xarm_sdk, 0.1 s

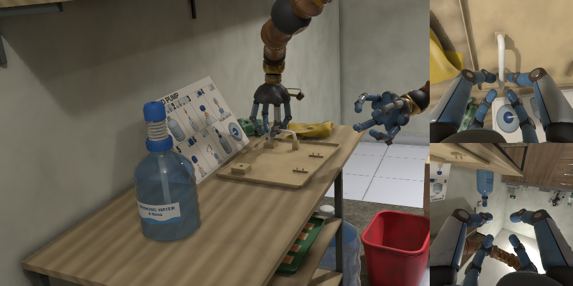R 323 -61 164, 28 96 3, -76 20 62, 60, tips 0 -40 179, 40 0 179, 0 39 179, -40 0 179. L 709 -145 68, 9 9 -99, -74 68 0, 39, tips 0 31 177, 29 0 177, 0 -28 177, -29 0 177. Camera -125 1329 615, 56 -76 -32, -82 -56 -10
right.set_servo_cartesian([323.0, -60.9, 164.4, 87.0, 51.5, 161.5])
right.set_gripper_position(259)
right.move_thumb(0.0, -39.8, 178.9)
right.move_index(39.7, 0.0, 178.6)
right.move_middle(0.1, 39.4, 179.1)
right.move_ring(-39.8, -0.3, 179.0)
left.set_servo_cartesian([708.6, -145.4, 68.5, -179.9, 7.1, -132.5])
left.set_gripper_position(171)
left.move_thumb(0.0, 31.0, 177.3)
left.move_index(28.8, 0.0, 176.9)
left.move_middle(-0.1, -28.0, 177.0)
left.move_ring(-28.8, -0.2, 176.6)

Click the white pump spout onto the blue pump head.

right.set_servo_cartesian([323.0, -60.8, 164.4, 87.2, 51.5, 161.7])
right.move_index(40.0, 0.5, 178.7)
right.move_middle(0.2, 39.0, 179.0)
right.move_ring(-39.9, -0.2, 178.7)
left.set_servo_cartesian([709.2, -145.9, 52.2, -179.7, 7.2, -132.6])
left.set_gripper_position(119)
left.move_thumb(0.0, 23.0, 175.3)
left.move_index(17.8, 0.0, 172.8)
left.move_middle(-0.1, -17.0, 173.0)
left.move_ring(-18.8, -0.2, 173.6)
